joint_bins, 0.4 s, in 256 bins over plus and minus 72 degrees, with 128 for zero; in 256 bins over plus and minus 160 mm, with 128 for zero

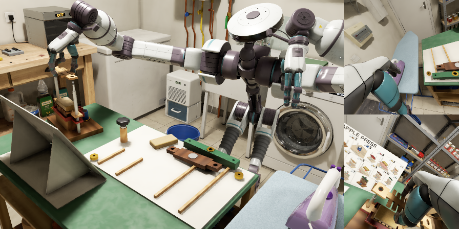R joints 137 72 -69 91 68 -92 32, 751 -591 276, -1 -6 -100, 94 -35 1, 33, tips 21 21 153, 21 94 155, 9 56 78. L joints 151 65 -69 136 91 -112 86, 514 251 286, 0 0 -100, -94 -34 0, 119, tips 21 14 152, 30 -130 154, 6 -130 154. Torso joints 279. Camera 1583 394 684, -78 -44 -44, -50 87 3

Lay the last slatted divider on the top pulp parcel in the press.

126 130 124 132 126 131 129 38 128 128 128 128 128 128 128 128 128 128 128 128 128 128 128 128 255 128 128 128 128 128 128 128 128 128 128
